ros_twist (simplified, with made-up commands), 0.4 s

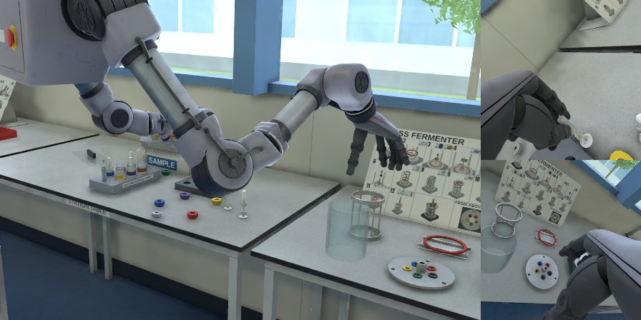R 551 -419 1104, 0 0 -100, 100 -9 0, 96, tips 15 -12 123, 26 105 124, 5 106 125, -16 106 122, -40 102 103. L 654 255 910, 8 -1 -100, -99 13 -8, 2, tips 14 -37 124, 21 -57 126, 5 -51 123, -11 -40 62, -27 -38 56. Base. Camera -370 -1117 1425, 60 76 -27, 79 -61 3

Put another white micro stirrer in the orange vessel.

right_twist: {linear: {x: 0.000, y: 0.000, z: 0.000}, angular: {x: 0.00, y: 0.00, z: 0.00}}
right_gripper: {position: 0.096}
right_thumb: {thumb_x: 0.000, thumb_y: 0.000, thumb_z: 0.000}
right_index: {index_x: 0.000, index_y: 0.000, index_z: 0.000}
right_middle: {middle_x: 0.000, middle_y: 0.000, middle_z: 0.000}
right_ring: {ring_x: 0.000, ring_y: 0.000, ring_z: 0.000}
right_little: {little_x: 0.000, little_y: 0.000, little_z: 0.000}
left_twist: {linear: {x: -0.001, y: 0.000, z: 0.011}, angular: {x: 0.00, y: 0.00, z: 0.00}}
left_gripper: {position: 0.000}
left_thumb: {thumb_x: 0.000, thumb_y: 0.000, thumb_z: 0.000}
left_index: {index_x: 0.000, index_y: 0.004, index_z: 0.000}
left_middle: {middle_x: 0.000, middle_y: 0.000, middle_z: 0.000}
left_ring: {ring_x: 0.000, ring_y: -0.001, ring_z: -0.008}
left_little: {little_x: 0.000, little_y: -0.001, little_z: -0.005}
cmd_vel: {linear: {x: 0.000, y: 0.000}, angular: {z: 0.000}}
